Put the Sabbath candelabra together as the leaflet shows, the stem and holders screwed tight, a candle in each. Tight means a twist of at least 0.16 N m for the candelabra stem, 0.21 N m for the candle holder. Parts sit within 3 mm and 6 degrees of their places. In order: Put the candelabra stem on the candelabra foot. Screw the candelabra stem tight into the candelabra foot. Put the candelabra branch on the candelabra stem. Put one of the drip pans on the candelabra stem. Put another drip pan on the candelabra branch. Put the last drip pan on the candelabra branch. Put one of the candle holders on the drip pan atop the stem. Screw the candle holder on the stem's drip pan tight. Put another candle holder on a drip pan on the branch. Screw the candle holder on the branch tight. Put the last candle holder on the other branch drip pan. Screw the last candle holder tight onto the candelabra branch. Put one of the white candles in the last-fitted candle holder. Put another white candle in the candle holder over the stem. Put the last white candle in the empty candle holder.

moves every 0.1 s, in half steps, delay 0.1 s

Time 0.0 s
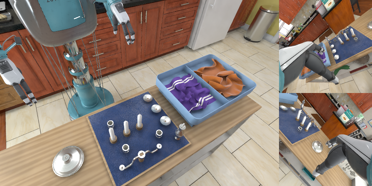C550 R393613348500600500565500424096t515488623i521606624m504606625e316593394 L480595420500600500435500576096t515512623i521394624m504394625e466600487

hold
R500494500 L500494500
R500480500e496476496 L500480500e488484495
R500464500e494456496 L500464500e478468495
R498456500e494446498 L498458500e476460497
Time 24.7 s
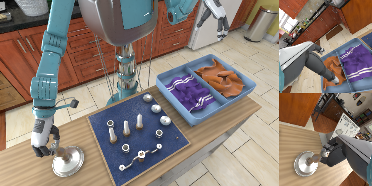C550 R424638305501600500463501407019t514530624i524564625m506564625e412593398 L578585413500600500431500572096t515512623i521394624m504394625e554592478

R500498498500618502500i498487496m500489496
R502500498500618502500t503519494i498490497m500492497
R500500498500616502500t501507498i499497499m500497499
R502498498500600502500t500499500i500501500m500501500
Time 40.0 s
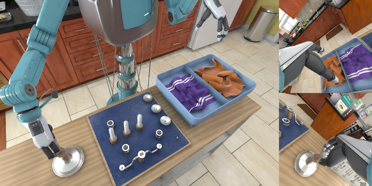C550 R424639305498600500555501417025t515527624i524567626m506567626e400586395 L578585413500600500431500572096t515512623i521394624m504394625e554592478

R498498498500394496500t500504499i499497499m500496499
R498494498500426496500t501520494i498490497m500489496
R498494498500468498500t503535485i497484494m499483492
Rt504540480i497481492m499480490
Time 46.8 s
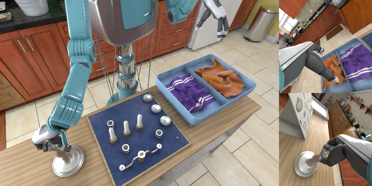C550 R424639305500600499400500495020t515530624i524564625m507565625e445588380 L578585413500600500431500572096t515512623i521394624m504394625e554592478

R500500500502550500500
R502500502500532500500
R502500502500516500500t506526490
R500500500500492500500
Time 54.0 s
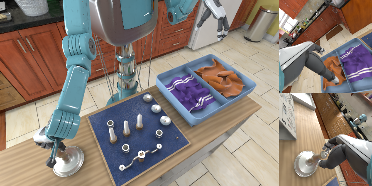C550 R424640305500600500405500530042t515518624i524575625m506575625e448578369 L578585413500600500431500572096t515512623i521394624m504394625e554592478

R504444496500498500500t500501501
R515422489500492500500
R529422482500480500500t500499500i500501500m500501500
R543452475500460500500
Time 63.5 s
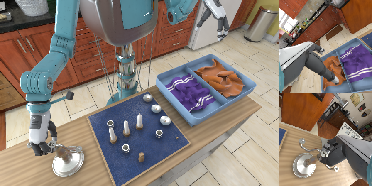C550 R424633305500600498492498400020t515530624i524564625m506566625e417596401 L578585413500600500431500572096t515512623i521394624m504394625e554592478

R500508500
R500510502
R500514502
R500500500t503527489i497485495m500485493
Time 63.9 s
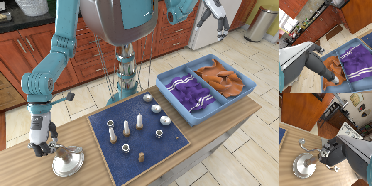C550 R424634305499600497492497400020t515530624i524564625m506566625e417596401 L578585414500600500431500572096t515512623i521394624m504394625e554592478

hold
hold
hold
hold
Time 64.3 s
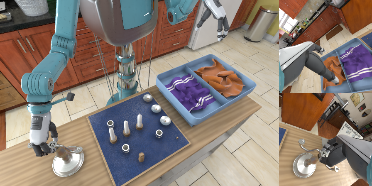C550 R424634305500600498492498400020t515530624i524564625m506566625e417596401 L578585413500600500431500572096t515512623i521394624m504394625e554592478

hold
R500490500t503530488m500484493
R500482500
R500478500
R500480502
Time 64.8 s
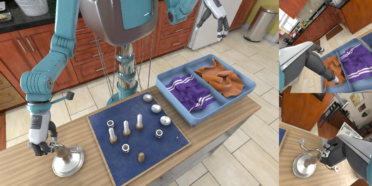C550 R424633305500600498492497400020t515530624i524564625m506566625e417596401 L578585413500600500431500572096t515512623i521394624m504394625e554592478

R500486500
hold
Rt503529489m500485494
hold
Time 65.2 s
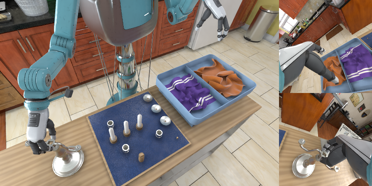C550 R424630305499600497492497400020t515530624i524564625m506566625e416596401 L578585413500600500431500572096t515512623i521394624m504394625e554592478

hold
R500502502t503528489i497486495
R500504502502502498500t503527489
R500508502t503526490m500486494
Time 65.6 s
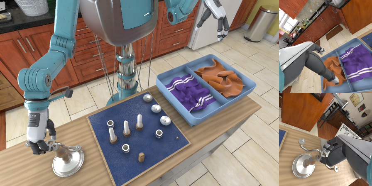C550 R424630305500600497492497400020t515530624i524564625m506566625e417596401 L578585413500600500431500572096t515512623i521394624m504394625e554592478

R500510500500502498500i497487496
R500510500
R500508500
R500508500
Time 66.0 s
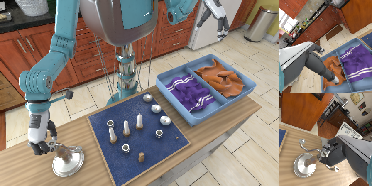C550 R424632305501600498490498400020t515530624i524565625m506566625e417596401 L578585413500600500431500572096t515512623i521394624m504394625e554592478

R500510500
R500510500
R500508500
R500508500
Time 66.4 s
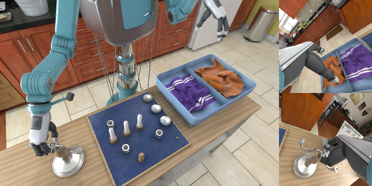C550 R424634305501600498490498400020t515530624i523565625m506566625e417597401 L578585413500600500431500572096t515512623i521394624m504394625e554592478

R500508500
R500508502
R500508502
R500506500
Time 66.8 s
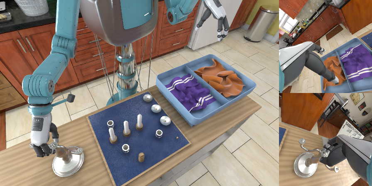C550 R424636305501600498490498400020t515530624i523565625m506566625e418597402 L578585413500600500431500572096t515512623i521394624m504394625e554592478

R500506500
hold
hold
R500500498
hold
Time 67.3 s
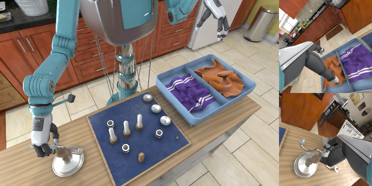C550 R424637305501600498490498400020t515530624i523565625m506566625e418597402 L578585414500600500431500572096t515512623i521394624m504394625e554592478

hold
R500500500
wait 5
Rt501514496i499493498m500493497
Rt500499500i500499500m500499500
Ri500501500m500501500
Rt500499500i500502500m500502500
Rt500499500i499502500m500502500
Rt500498500i500503500m500503500
Rt500490500i500509500m500509500
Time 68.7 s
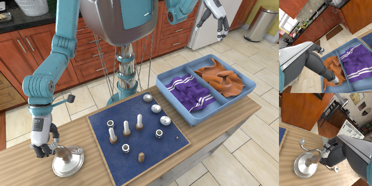C550 R424636305501600498490498400026t515527624i524567625m505568625e418597401 L578585413500600500431500572096t515512623i521394624m504394625e554592478

Rt500490500i500509500m501509500
Rt500493500i500506500m501505500
hold
hold
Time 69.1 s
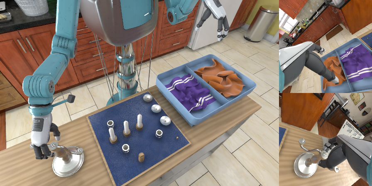C550 R424636305501600498490498400042t515519624i523575625m506576625e418597402 L578585413500600500431500572096t515512623i521394624m504394625e554592478

hold
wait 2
R500480502
R506460504500498500500t500497500i500503500m500502500
R533462514502488502500t500492500i500508500m500508500
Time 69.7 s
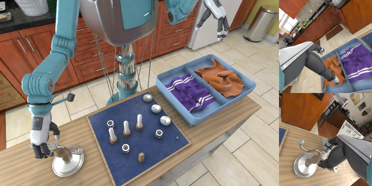C550 R424635305501600498490498400044t515518624i523576625m506576625e418597402 L578585413500600500431500572096t515512623i521394624m504394625e554592478

R564476524504478502500t500488500i500511500m500511500
R590492534504466502500m500509500
R605502542502456500500
R611508543502454500500
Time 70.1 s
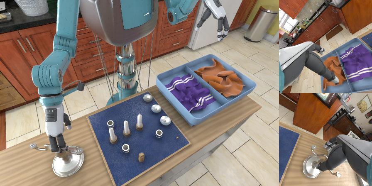C550 R439629311500600500510500400065t515507624i523587626m506587625e418597403 L578585413500600500431500572096t515512623i521394624m504394625e554592478

R611510541500456500500
R611510543500456498500
R607512549502456498500
R606514554502456498500
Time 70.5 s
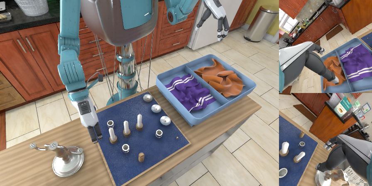C550 R462632320500600500541500409067t515506624i523587626m507588625e420599405 L578585413500600500431500572096t515512623i521394624m504394625e554592478

R604520556500456498500
R598524560500456500500
R594526564500456500500
R593528570502454498500
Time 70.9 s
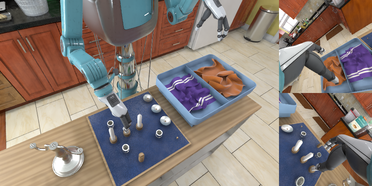C550 R481635331499600500565500424067t515506624i523587626m507588625e424600406 L578585413500600500431500572096t515512623i521394624m504394625e554592478

R593532574502454498500e524506507
R591536577500456498500e531508508
R589538579500458500500e530506506
R585540581500458500500e532504502
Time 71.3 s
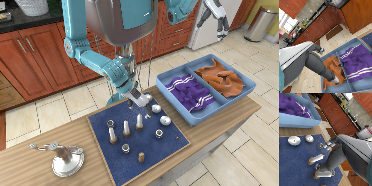C550 R503643349500600500588500453067t515506624i523587626m507588625e429601407 L578585413500600500431500572096t515512623i521394624m504394625e554592478

R581538579500456498500e536504500
R575538578502458498500
R568536568502462498500e529498486
R545538545500474500500e517494477
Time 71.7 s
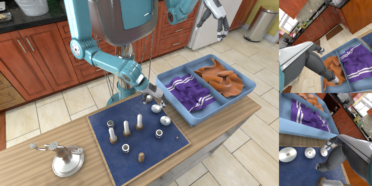C550 R520651365500600500598500482067t515506624i523587626m507588625e436602407 L578585413500600500431500572096t515512623i521394624m504394625e554592478

R521536523500486500500e509494481
R506522508
hold
R500502500
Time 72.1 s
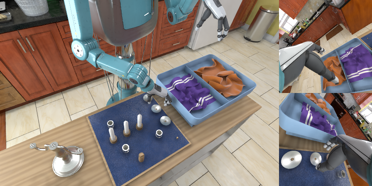C550 R524657370500600500600500492067t515506624i523587625m507588625e439601404 L578585413500600500431500572096t515512623i521394624m504394625e554591478

hold
hold
hold
R500516500500498500500
R500534502t500502500i500498500m500498500
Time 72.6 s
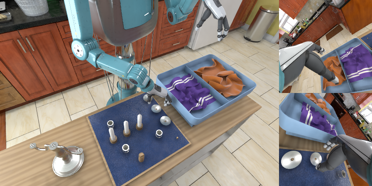C550 R524657370500600500600500491067t515506624i523587625m507588625e439601404 L578585413500600500431500572096t515512623i521394624m504394625e554591478

R500546502t501506500
R500548500t500502500i500499500
R500540500
R498530502
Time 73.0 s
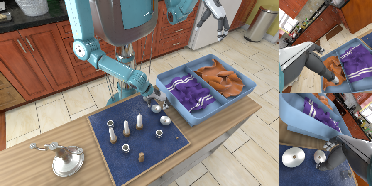C550 R524666370500600500600500492062t515509624i523586625m506586625e441601404 L578585413500600500431500572096t515512623i521394624m504394625e554591478

R498516502
hold
hold
hold
hold
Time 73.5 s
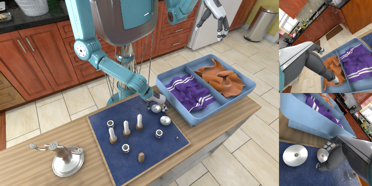C550 R524670370500600500600500492063t515508624i523586625m506586625e441601404 L578585413500600500431500572096t515512623i521394624m504394625e554591478

R500500498
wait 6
R502498500
R502498498
hold
hold
hold
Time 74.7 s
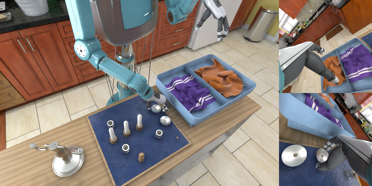C550 R524670370500600500600500492063t515508624i523586625m506586625e442601404 L578585413500600500431500572096t515512623i521394624m504394625e554591478

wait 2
Rt500506500i500495500m500494500
Rt500511500i500489500m500489500
Rt500503500i500499500m500499500
Rt500505500i500499500m500499500
hold
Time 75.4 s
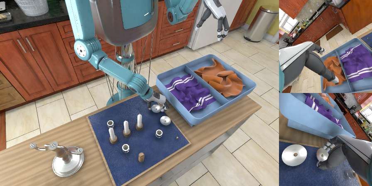C550 R524670370500600500600500492052t515513624i523580626m506580625e442601404 L578585413500600500431500572096t515512623i521394624m504394625e554591478

Rt501507500i500497500m500497500
hold
hold
Rm500498499
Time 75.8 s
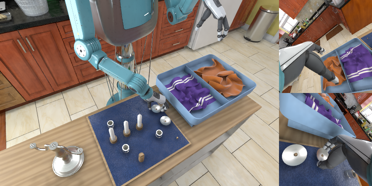C550 R524670370500600500600500492049t515515625i523579626m506579625e442601404 L578585413500600500431500572096t515512623i521394624m504394625e554591478

hold
hold
Rt500506499
hold
hold
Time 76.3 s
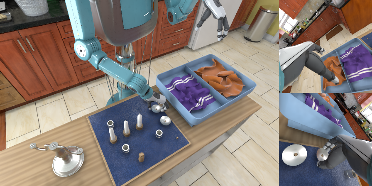C550 R524670370500600500600500492049t515515625i523579626m506578625e442601404 L578585413500600500431500572096t515512623i521394624m504394625e554591478

R500476500m500499500
R492450497500502500500
R463438486500512500500t500506500i500497500m500498500
R431438478500522500500t500505500m500497500
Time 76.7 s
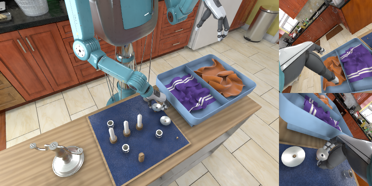C550 R524666370500600500600500492048t515516624i524579626m506579625e439601404 L578585413500600500431500572096t515512623i521394624m504394625e554591478

R406436470500530500500e420500527
R398432464500536500500
R397432460500536502500
R399434460500536502500
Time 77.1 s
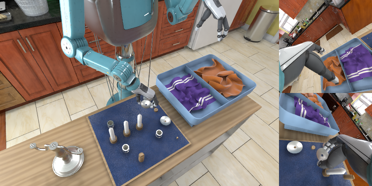C550 R509653365500600500597499475048t515516624i524579626m506578625e424601409 L578585413500600500431500572096t515512623i521394624m504394625e554592478

R401438458500536502500
R401442454500536500500
R401444450500538500500e455484517
R398446446500538502500e463484514
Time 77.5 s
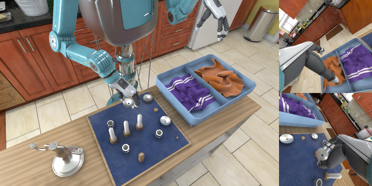C550 R486637355500600500585499448048t515516624i524579626m506578625e410597412 L578585413500600500431500572096t515512623i521394624m504394625e554592478

R400452440502538502500
R399460430500536502500
R401466426500536500500
R403472424500536500500
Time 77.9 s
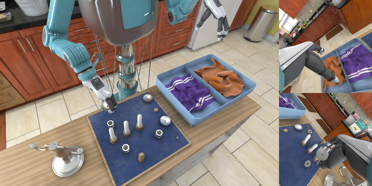C550 R467628344500600500570500429048t515516624i524579626m506578625e403593413 L578585413500600500431500572096t515512623i521394624m504394625e554591478

R407478418500536502500
R410486411500536502500
R410492411500534502500
R410494411498534500500
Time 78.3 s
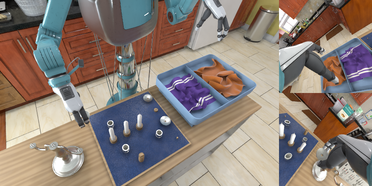C550 R444622325500600501547501412048t515516624i524579626m506578625e400590407 L578585413500600500431500572096t515512623i521394624m504394625e554592478

R413496415498534500500
R423502423498532502500
R449518447498522502500
R477530477498512502500
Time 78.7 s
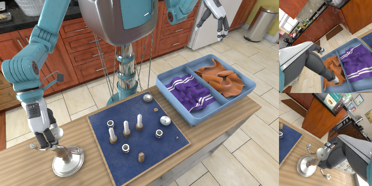C550 R426622307501600501524500403048t515516624i524579626m506578625e401587398 L578585413500600500431500572096t515512623i521394624m504394625e554592478

R494524496
R498510500
R500502500
hold
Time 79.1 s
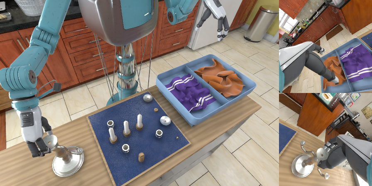C550 R423626304500600500519500402048t515516624i524579626m506578625e402587397 L578585413500600500431500572096t515512623i521394624m504394625e554592478

hold
hold
R500504504498500494500
R498508506497500490500
R498508504498500492500
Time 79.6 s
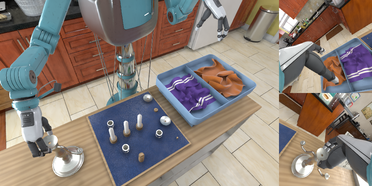C550 R423626304501600499519499402048t515516624i524579626m506578625e402588398 L578585413500600500431500572096t515512623i521394624m504394625e554591478

R500510500
R500512500
R500510500
R500508500
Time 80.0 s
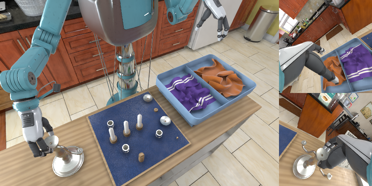C550 R423628305505600498519497402048t515516624i524579626m506578625e402589399 L578585413500600500431500572096t515512623i521394624m504394625e554592478

R500506500
R500504500
R500504498
R500506500
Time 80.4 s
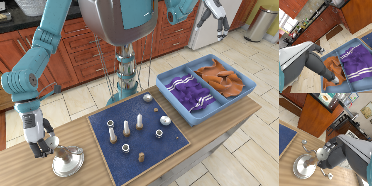C550 R423630305505600498519497402048t515516624i524579626m506578625e402589399 L578585413500600500431500572096t515512623i521394624m504394625e554592478

R500506500
R500508500
R500510500
R500508500
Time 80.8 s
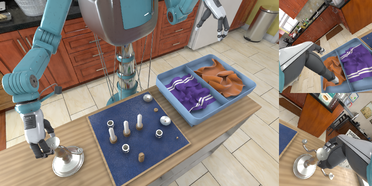C550 R423631305505600498519497402048t515516624i524578626m506578625e403589399 L578585413500600500431500572096t515512623i521394624m504394625e554592478

R500506500
hold
R500502500
hold
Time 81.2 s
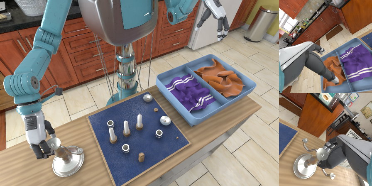C550 R423633305505600498519497402048t515516624i524578626m506578625e403589400 L578585413500600500431500572096t515512623i521394624m504394625e554592478

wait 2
Rt500503500i500499500m500499500
Rt500501500i500499500m500499500
Rt500499500i500501500m500501500
Rt500498500i500502500m500502500
Rt500498500i500503500m500503500
Rt500497500i500503500m500503500
Rt500492500i500508500m500508500
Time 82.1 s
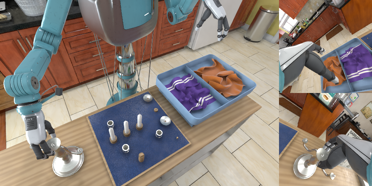C550 R423633305505600498519497402051t515514625i524580626m506580626e403589400 L578585413500600500431500572096t515512623i521394624m504394625e554592478

hold
hold
hold
hold
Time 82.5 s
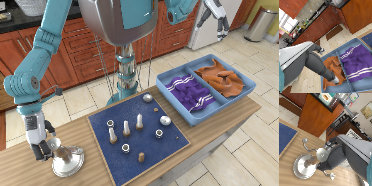C550 R423633305505600498519497402067t515506625i524588626m506588626e403589400 L578585413500600500431500572096t515512623i521394624m504394625e554592478

hold
R502476504502500504500
R513454509502500508500
R550464533502494506500
R588490559502488504500e520524529
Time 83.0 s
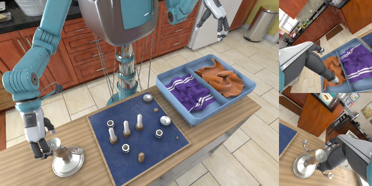C550 R424629305503600499519498402067t515506625i524588626m506588626e402589399 L578585413500600500431500572096t515512623i521394624m504394625e554591478

R607504574502486502500
R611506573500486502500
R611508573500484500500
R611510571502484500500
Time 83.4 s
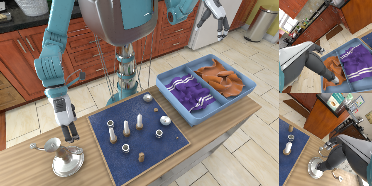C550 R445627319500600499528500404067t515506625i524588626m506588626e407594406 L578585413500600500431500572096t515512623i521394624m504394625e554592478

R612514563502484500500
R614520555502484498500
R615526551500484498500
R615530549500484500500
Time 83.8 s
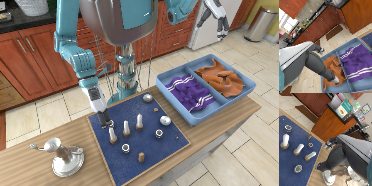C550 R468630333500600500539500408067t515506625i524588626m506588626e416599411 L578585413500600500431500572096t515512623i521394624m504394625e554592478

R617532545500484500500
R619536539500484498500e558510494
R620542533500484498500e553504481
R620546529500484500500e550498465
